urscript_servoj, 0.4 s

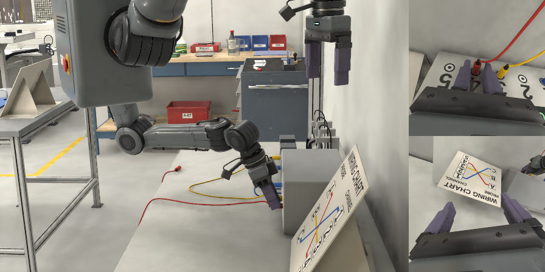R joints -10 135 20 120 -68 40 140, 389 -367 453, 0 0 -100, 0 100 0, 94. L joints 11 5 -46 97 -18 -78 38, 432 -62 57, 36 -19 -91, 47 88 0, 28. Torso joints 559. Base. Camera -266 -1352 643, 35 90 -26, 93 -37 -3
servoj([-0.1713, 2.3609, 0.3461, 2.0904, -1.1921, 0.7008, 2.4437]) # right
rq_move(0) # right
servoj([0.1990, 0.0859, -0.8073, 1.6905, -0.3070, -1.3586, 0.6546]) # left
rq_move(180) # left
set_torso([0.559])
set_base([0.000, 0.000, 0.0000])

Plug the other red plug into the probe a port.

servoj([0.1826, 0.0797, -0.7899, 1.7342, -0.3187, -1.3985, 0.6482]) # left
set_base([0.000, 0.000, 0.0002])
